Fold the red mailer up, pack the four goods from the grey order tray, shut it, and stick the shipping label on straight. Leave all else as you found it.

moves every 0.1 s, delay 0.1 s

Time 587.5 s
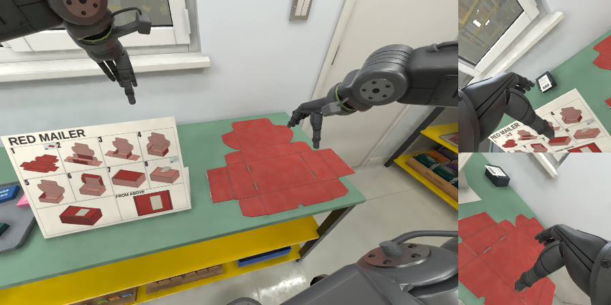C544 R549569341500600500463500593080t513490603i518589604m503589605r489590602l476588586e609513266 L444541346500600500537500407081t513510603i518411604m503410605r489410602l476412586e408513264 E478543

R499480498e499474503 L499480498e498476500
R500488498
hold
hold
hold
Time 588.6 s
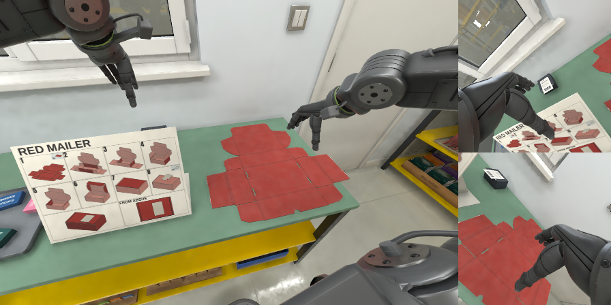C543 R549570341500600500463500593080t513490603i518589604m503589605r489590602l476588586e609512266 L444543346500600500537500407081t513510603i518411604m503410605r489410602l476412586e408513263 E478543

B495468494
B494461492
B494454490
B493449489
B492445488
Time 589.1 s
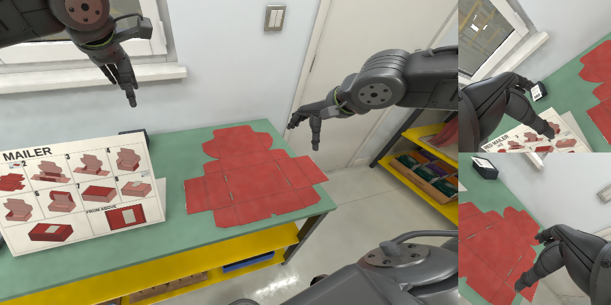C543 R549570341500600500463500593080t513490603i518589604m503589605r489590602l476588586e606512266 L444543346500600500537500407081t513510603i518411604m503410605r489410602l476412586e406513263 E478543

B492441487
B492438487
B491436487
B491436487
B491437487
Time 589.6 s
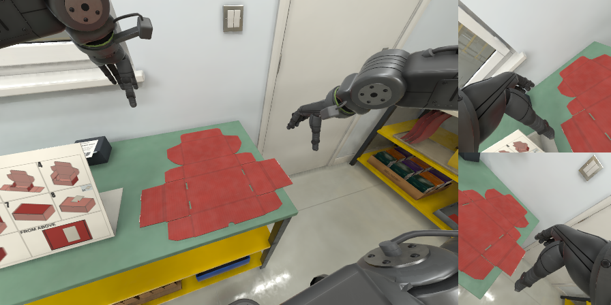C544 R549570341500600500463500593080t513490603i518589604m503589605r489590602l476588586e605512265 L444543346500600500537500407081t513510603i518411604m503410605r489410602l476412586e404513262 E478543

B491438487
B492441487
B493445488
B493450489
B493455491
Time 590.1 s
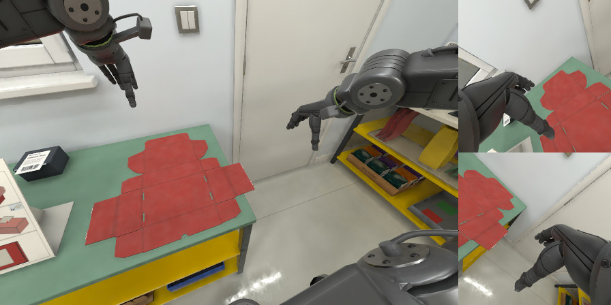C544 R548570341500600500463500593080t513490603i518589604m503589605r489590602l476588586e605511266 L444543346500600500537500407081t513510603i518411604m503410605r489410602l476412586e404513262 E478543

B494461492
B496468493
B497476495
B498485497
B499493498
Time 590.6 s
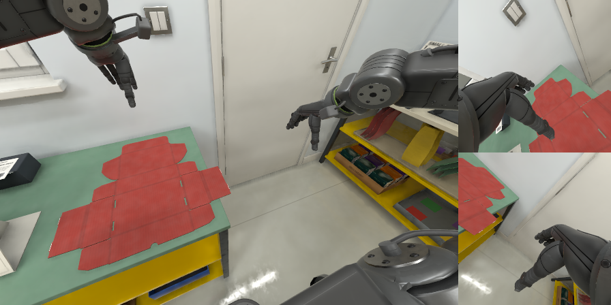C544 R548570341500600500463500593080t513490603i518589604m503589605r489590602l476588586e607511266 L443543346500600500537500407081t513510603i518411604m503410605r489410602l476412586e406513263 E478543

hold
hold
hold
hold
hold
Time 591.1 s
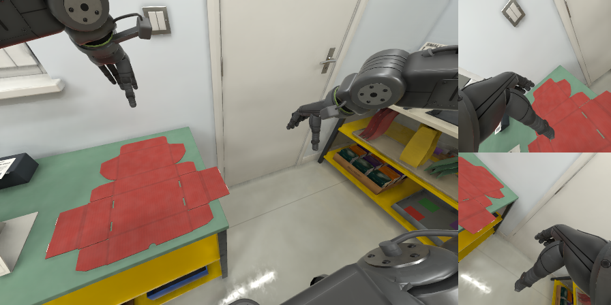C543 R549570341500600500463500593080t513490603i518589604m503589605r489590602l476588586e609511266 L444543346500600500537500407081t513510603i518411604m503410605r489410602l476412586e408513264 E478543

hold
hold
hold
E512506
E537519
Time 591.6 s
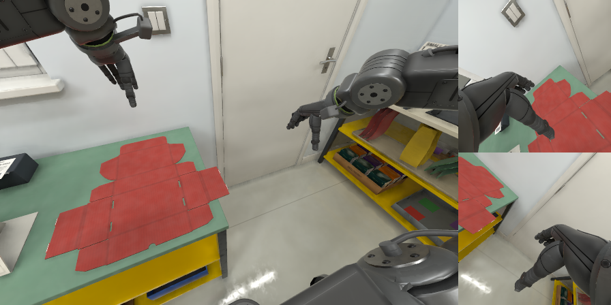C544 R549570341500600500463500593080t513490603i518589604m503589605r489590602l476588586e609512266 L444543346500600500537500407081t513510603i518411604m503410605r489410602l476412586e408513264 E478543

E565534
E580542
E574539
E548525
hold
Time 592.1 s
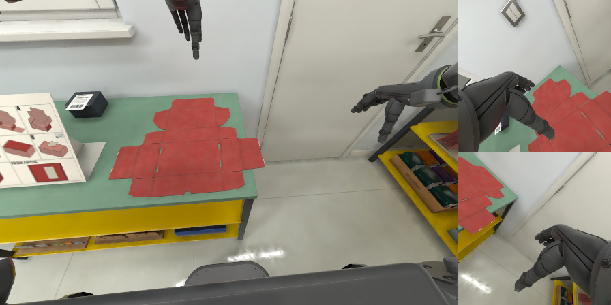C553 R583567321500600500495500600080t513490603i518589604m503589605r489590602l476588586e615508230 L485540359500600500505500400081t513510603i518411604m503410605r489410602l476412586e424509294 E497553

hold
hold
hold
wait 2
L497508499500501500500e498499499
L495518500500502500500
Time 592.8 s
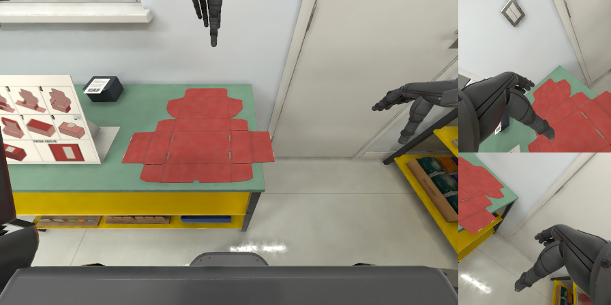C555 R587566317500600500500500600080t513490603i518589604m503589605r489590602l476588586e615508225 L492539360500600500500500400081t513510603i518411604m503410605r489410602l476412586e427509298 E500554

L491533501500503500500
L488544502500505500500
L487552502500505500500
L487554502500506499500e481523505
L487554502500506499500
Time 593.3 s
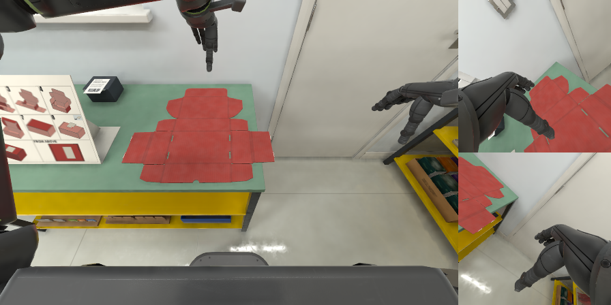C555 R587566317500600500500500600080t513490603i518589604m503589605r489590602l476588586e615508225 L488555361499600500494500400081t513510603i518411604m503410605r489410602l476412586e422514299 E500554

L487553502500506500500
L486553501500506500500
L486553501500506500500
L485553501500505500500e486525503
L485553501500505500500
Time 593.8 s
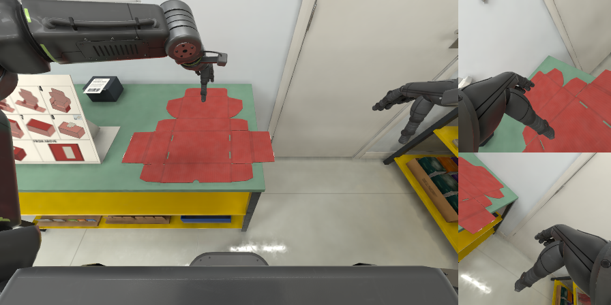C555 R587566317500600500500500600080t513490603i518589604m503589605r489590602l476588586e615508225 L483578363500600500485500401081t513510603i518411604m503410605r489410602l476412586e415524301 E500554

L486554501500506500500
L486553501500506500500
L487553502500506499500e492527502
L487553502500505499500
L487553502501505499500
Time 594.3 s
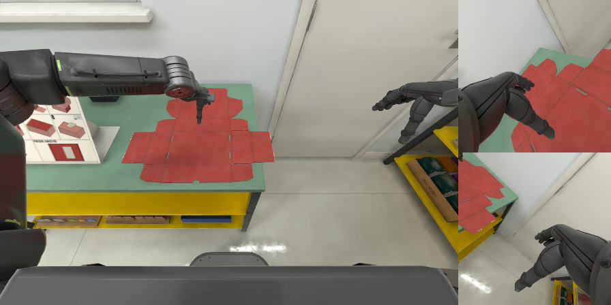C555 R587566317500600500500500600080t513490603i518589604m503589605r489590602l476588586e615508225 L478601364500600500477500403081t513510603i518411604m503410605r489410602l476412586e410536302 E500554

L488553501501506500500
L488553502501506500500e498528502
L488553502500506500500
L489545502500505500500
L491536501
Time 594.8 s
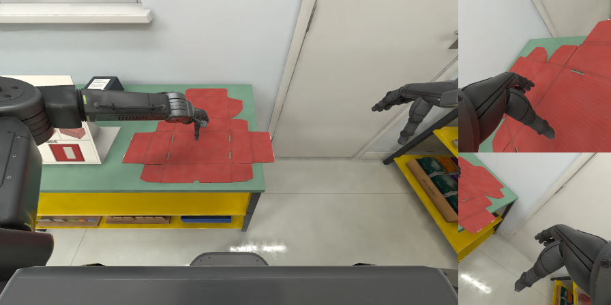C555 R587567317500600500500500600080t513490603i518589604m503589605r489590602l476588586e615508225 L473625365500600500469500405081t513510603i518411604m503410605r489410602l476412586e409549303 E500554

L495521500501502500500
hold
hold
hold
L499499499
hold
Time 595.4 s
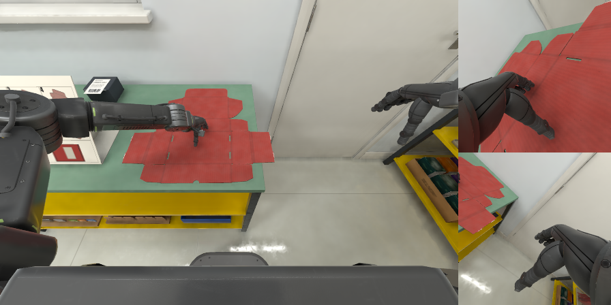C555 R587567317500600500500500600080t513490603i518589604m503589605r489590602l476588586e615508225 L471632366500600500466500406081t513510603i518411604m503410605r489410602l476412586e409554303 E500554

L499500499
L499502499
L500504499
L500504500
L500504500
L499504500
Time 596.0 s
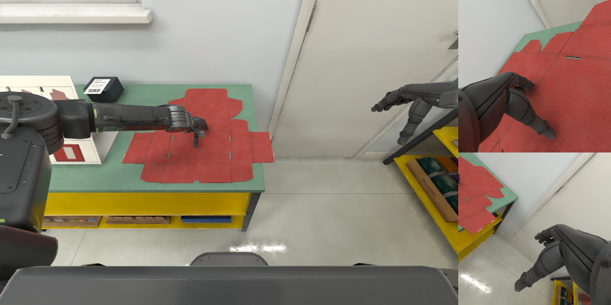C555 R587567317500600500500500600080t513490603i518589604m503589605r489590602l476588586e615508225 L471634366500600500466500406081t513510603i518411604m503410605r489410602l476412586e409555303 E500554

L499504499
hold
L499503499499500500500
hold
hold
hold
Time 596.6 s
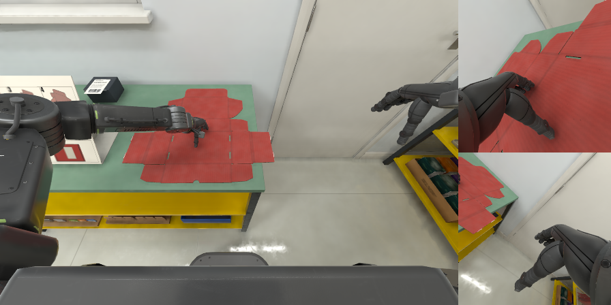C555 R587567317500600500500500600080t513490603i518589604m503589605r489590602l476588586e615508225 L471634366500600501466501406081t513510603i518411604m503411605r489410602l476412586e409556304 E500554

L504503497
L510503495m500499501e509499505
L518503492
L524504489m502500501
L529503487
L531503486m503503501
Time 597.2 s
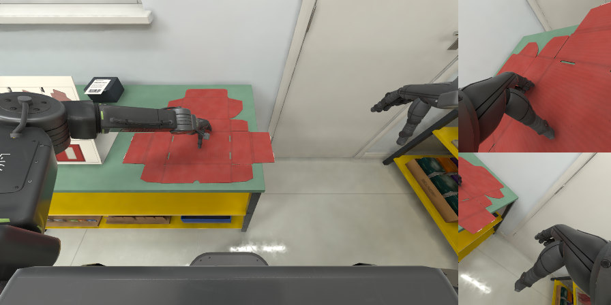C555 R587567317500600500500500600080t513490603i518589604m503589605r489590602l476588586e615508225 L476634365500600501467501406081t513511603i518411604m501407605r489410602l476412586e412556305 E500554

L531503486m503505502
L530503485m504506502
L530503485e520503508
L530503485t501500500m503508502
L530503485m503509502
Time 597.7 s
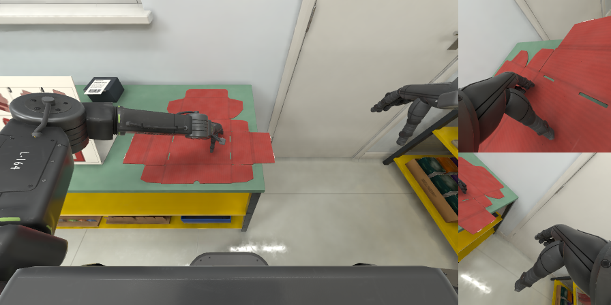C555 R587567317500600500500500600080t513490603i518589604m503589605r489590602l476588586e615508225 L488634359500600501467501406081t512511603i518411604m503405605r489410602l476412586e418558308 E500554

L529504486m503510502
L529503486
L528503487m503509502
L525503488e521502506
L520503490
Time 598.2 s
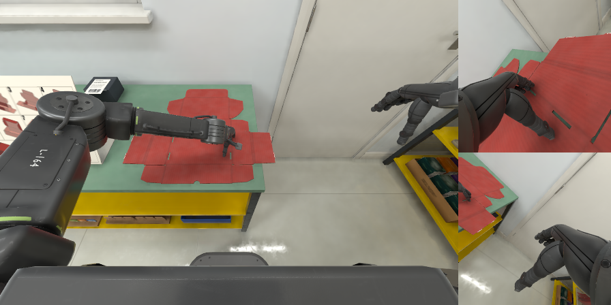C555 R587567317500600500500500600080t513490603i518589604m503589605r489590602l476588586e615508225 L501634354500600502467502406081t513511603i518411604m503410605r489410602l476412586e427560310 E500554

L513503492
hold
hold
hold
Lm502504501
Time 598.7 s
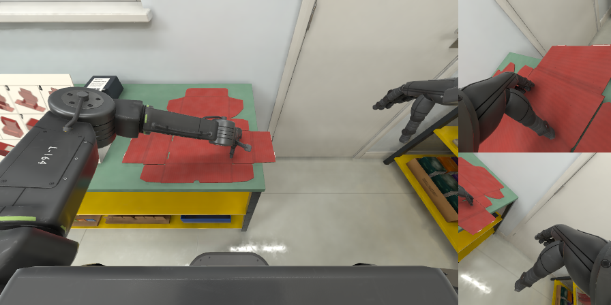C555 R587566317500600500500500600080t513490603i518589604m503589605r489590602l476588586e615508225 L506633352500600502467502406081t513511603i518411604m504412606r489410602l476412586e431558311 E500554

hold
R500504500501499500500
R501513501503498500500 Lm502503501
R501526503507497501500 L500503499
R502540505510496501500 L500502499
R502549506512494501500 L500501499
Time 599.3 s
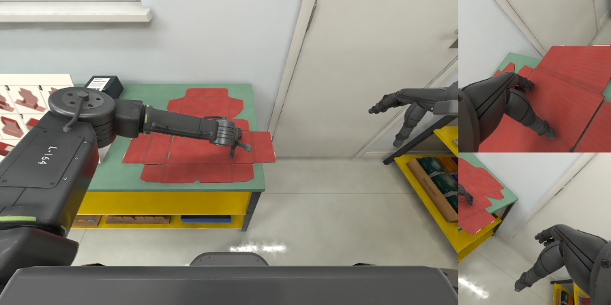C555 R588571318499600505498495600080t513490603i518589604m503590605r489590602l476588586e616509225 L506633352500600502467502406081t513511603i518411604m504412605r489410602l476412586e431558311 E500554

R502553506513493501500 Lm502502501
R502553505514493501500 L499500499
R501552506515493501500 Lm502501500
R500552506515493501500 L499499499m501500500
R498551506515493501500 L499498499
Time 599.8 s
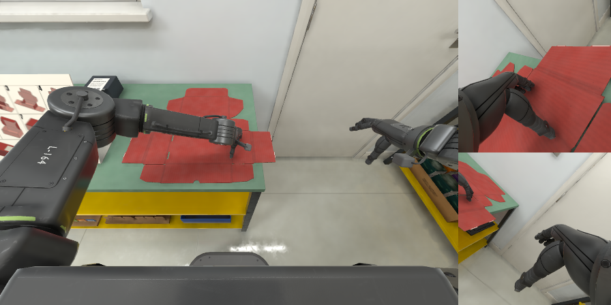C555 R589593322496597524489476596080t513490603i518589604m503590605r489590602l476588586e624525227 L506632352500600501466501406081t513511603i518411604m505412606r489410602l476412586e430558311 E500554

R494545503515493502500
R488536500516493503500 L499497499m499498500
R483529497517493504500
R480525496518493505500 L499497499
R479524496518492505500 Lm499499499
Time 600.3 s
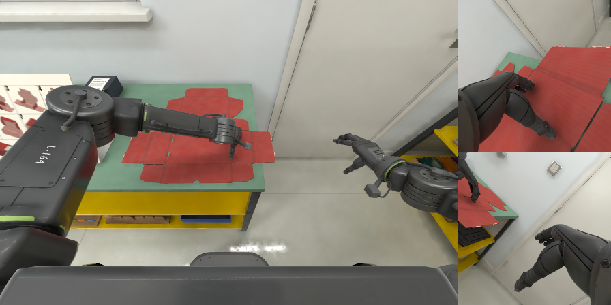C555 R586610324488588545482453586080t513490603i518589604m503590605r489590602l476588586e628546226 L506632352500600500466500406081t513511603i518411604m504411606r489410602l476412586e430558311 E500554

R479524497518492505500e502519521 L499497499
R479524496518492506500
R479524496519492506500 L499497499
R479523496519491506500 L499497499
R479522497519491506500 L499497499
